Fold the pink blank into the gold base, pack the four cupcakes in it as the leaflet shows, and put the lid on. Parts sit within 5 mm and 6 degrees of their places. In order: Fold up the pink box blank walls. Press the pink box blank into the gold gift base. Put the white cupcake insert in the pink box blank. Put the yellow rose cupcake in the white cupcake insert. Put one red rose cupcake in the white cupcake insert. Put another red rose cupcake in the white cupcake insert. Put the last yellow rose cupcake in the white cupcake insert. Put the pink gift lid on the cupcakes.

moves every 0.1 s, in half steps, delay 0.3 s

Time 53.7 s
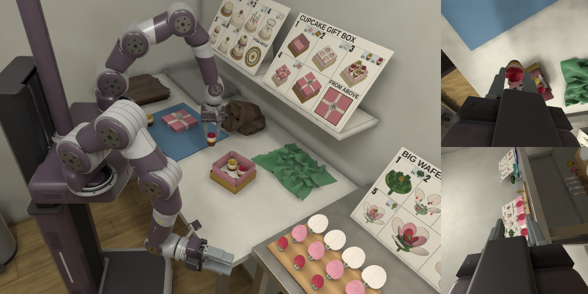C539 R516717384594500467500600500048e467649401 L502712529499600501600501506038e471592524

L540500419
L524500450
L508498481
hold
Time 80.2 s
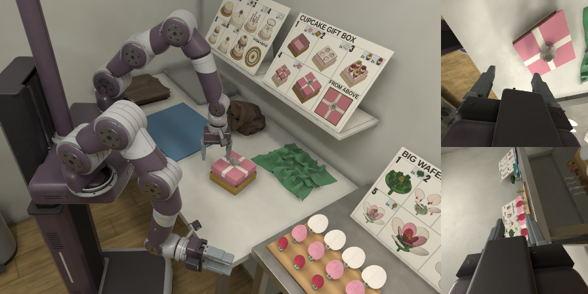C539 R517717384594500467500600500048e467649401 L504708491500600501600500505080e472590498

done
